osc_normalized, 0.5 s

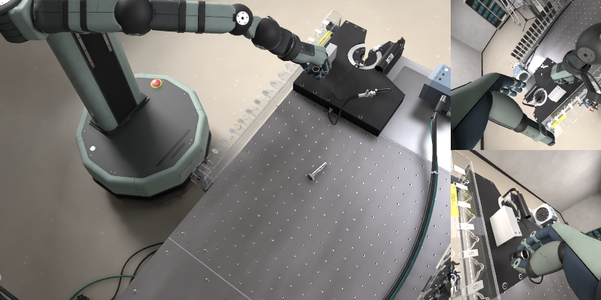R 641 182 71, 13 9 -99, 79 60 16, 11, tips 13 26 104, 18 50 105, 3 49 106, -10 44 103. L 530 246 281, 0 0 -100, -100 0 0, 81, tips 13 10 103, 18 -89 104, 3 -89 105, -11 -90 102. Camera 1012 -523 1110, -35 33 -88, 79 61 -8

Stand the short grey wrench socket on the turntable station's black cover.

[0.000, -0.007, -0.102, 0.011, 0.008, 0.014, 1.00, 0.000, 0.000, 0.000, 0.000, 0.000, 0.000, 0.000, 0.000, 0.000, 0.000, 0.000, 0.000, 0.000, 0.000, 0.000, 0.000, 0.000, 0.000, -1.00, 0.000, 0.000, 0.000, 0.000, 0.000, 0.000, 0.000, 0.000, 0.000, 0.000, 0.000, 0.000]
